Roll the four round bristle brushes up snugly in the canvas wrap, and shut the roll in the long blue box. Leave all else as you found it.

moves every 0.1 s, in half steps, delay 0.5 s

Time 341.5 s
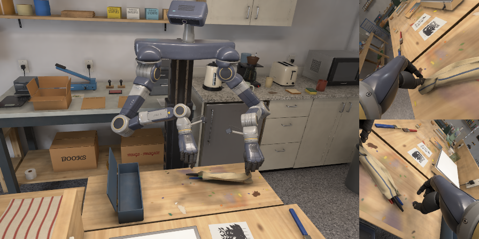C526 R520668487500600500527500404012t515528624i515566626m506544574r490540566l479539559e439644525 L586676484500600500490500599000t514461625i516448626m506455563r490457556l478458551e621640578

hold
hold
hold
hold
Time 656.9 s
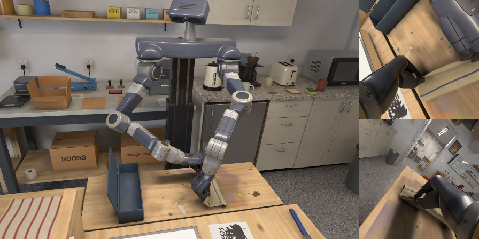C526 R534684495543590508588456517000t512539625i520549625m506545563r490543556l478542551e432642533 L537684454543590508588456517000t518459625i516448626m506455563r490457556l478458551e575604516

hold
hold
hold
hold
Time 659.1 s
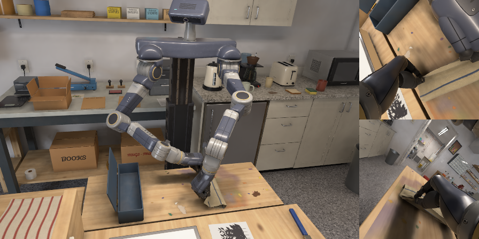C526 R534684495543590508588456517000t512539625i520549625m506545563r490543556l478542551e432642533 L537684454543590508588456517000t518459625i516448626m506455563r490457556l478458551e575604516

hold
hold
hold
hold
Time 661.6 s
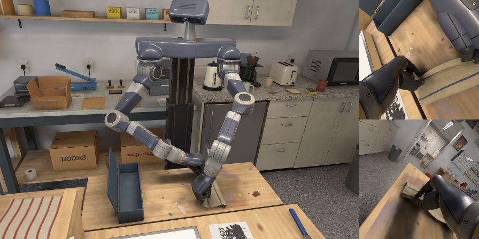C526 R532685495537593507591462517000t514537624i517553626m506543573r490541563l479539558e431640531 L536686454537593507591462518000t515464625i516443625m506457573r490460564l479461558e577606516

R496500500t499492500i500506500r500499501 L496500502t500506500i500494500
R496500500t500496500i500503501 L496498502t500504500i500496500
R496498502499500503500t500494500i500506500 L495496503499500503500t501506500i500494500
R496492502498500505500i500504500 L495492503498500505500
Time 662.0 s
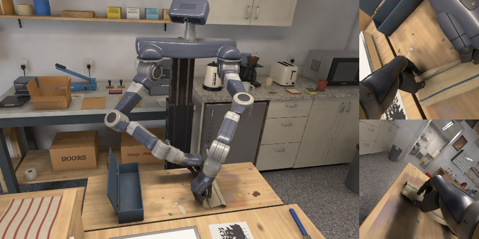C526 R532685494537593507591462517006t516532624i515564625m506544575r490541564l479539559e431640531 L535686454537593507591462517009t515470624i515437625m506456574r490460566l479461559e576607516

R496474502497500515500 L499474503497500515500t500503500
R499454503495500525500e486446444 L502452504495500525500e561488504
R504444503495500530500e490432430 L504442503494500528500e567486508
R505446504494500528500e500434435 L505446504494500528500e557496510
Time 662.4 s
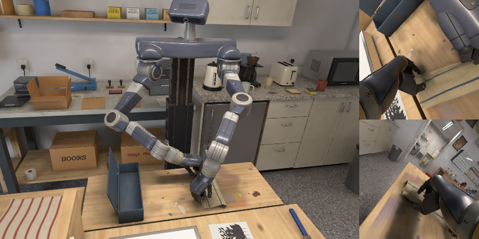C526 R531686494537593507591462517016t515525624i515569626m506544575r490540566l479539559e430640532 L534687454537593507591462518017t515476624i515431625m506456574r490460566l479461560e574607516

R502466504496500518500e504458460 L502466504497500520500
hold
hold
hold
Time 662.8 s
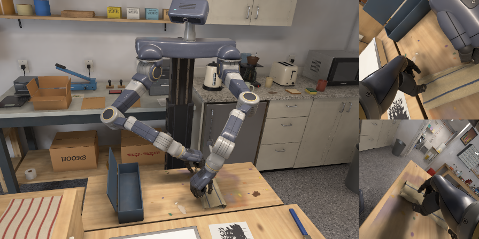C526 R529678494521598504596478518022t515521624i515573625m506544575r490540566l479539559e427630522 L533678453522597504596478518022t515479624i515428625m506456574r490460566l479461560e586605517

hold
hold
L504498503
hold
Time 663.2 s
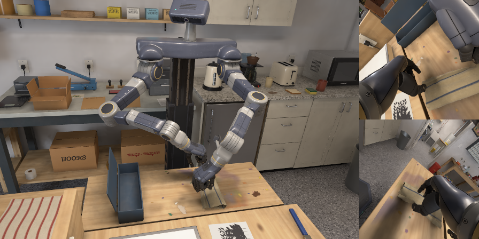C526 R529673494513599502597487518022t515521624i515573625m506544575r490540566l479540559e427624517 L533674454513599503597486519022t515479624i515428625m506456574r490460566l479461560e591605519

hold
L502498504
hold
hold
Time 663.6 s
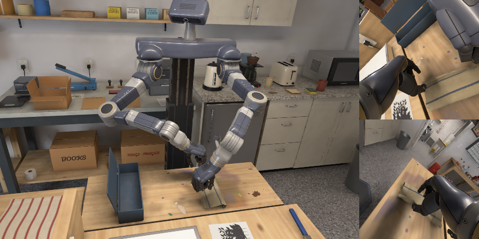C526 R529673494513599502597486518022t515521624i515573625m506544575r490540566l479540559e427624517 L532674454513599503597486519022t515479624i515428625m506456574r490460566l479461560e591605519

R466470500
R430444496
R415434493e443468530
R416436490t500501500e450466529 L501498506t500501500i500499500
R417438480t500506499i500496499m500500499e458466524 L513500525499500503500
R420444472501498502500t500503500i500497500e466468518 L527502547497500508500t500502500i500498500
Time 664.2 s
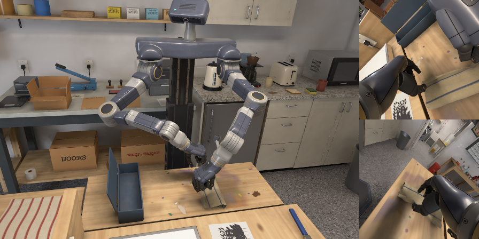C526 R529673494513599502597486518022t515521624i515573625m506544575r490540566l479540559e427624517 L533674454514599503597486519022t515479624i515428625m506456574r490460566l479461560e591605519

R423448461t500503500e475466509 L534502557498500510500
R425450451500498504500t500506499i500494499m500500498r500500498l500500498 L535502558498500510500t500502500i499498500
R423454448t500500501i500499500m500500501r500500501l500499500 L534504557498500510500
R424456445500500504500t500503500i500497500m499500500r500501500 L532504556498500510500
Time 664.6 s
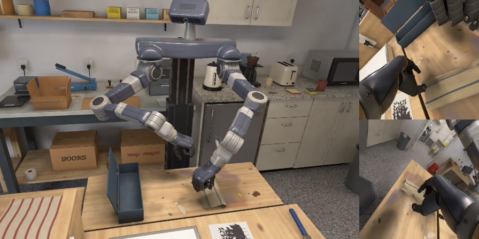C526 R510659491514599502597486518021t515522624i515573625m506544575r490540566l479540559e414617526 L533674454513599503597486519022t515479624i515427625m506456574r490460566l479461560e594605520

R424456445t500500501i500500501m500500502r500500501l500500501e496462484 L532502556497500508500t500501500i500499500e551514545
R425456444500498504500t500505500i500497500m500500501e499458480 L530502552499500507500e544512545
R425458444i500496500e504458478 L518502534501500506500e525508525
R433460450499498503500t500504500i500495500 L507500512e505502506
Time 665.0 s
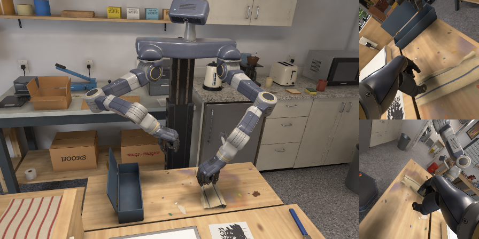C526 R495649483513599502597487519015t515526624i515569625m506544573r490540565l479540559e410611527 L539675464508600501598492519025t515481624i515426625m506456574r490460566l479461560e607608526

R459474470i500496500
R486490491499500503500t500503499
Rt500508498i500494498m500500498r500500498l500500499
Rt499500500i500499500m500501500r500500501l501500500
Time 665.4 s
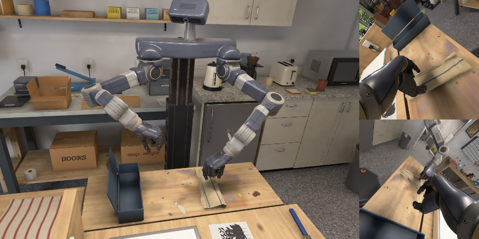C526 R476639469510599502597490520010t515529625i516567625m506543574r490540566l479539559e408602524 L546676477501600499598500519027t515482624i515424625m506456574r490460566l479461560e620612538

R502500504t500498501r500500501
Rm500500501l500500501
L501500502
R501502502t500499500
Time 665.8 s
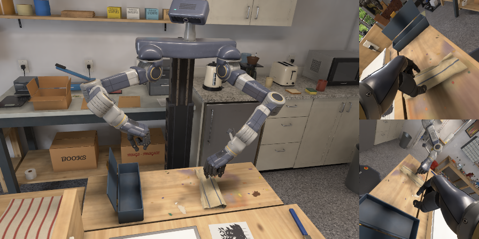C526 R468634463509600502597490520005t515532624i516562625m506543574r490540566l479539559e409599522 L546676477500600500598500519027t515482624i515424625m506456574r490460566l479461560e620612538

hold
hold
hold
L502512504
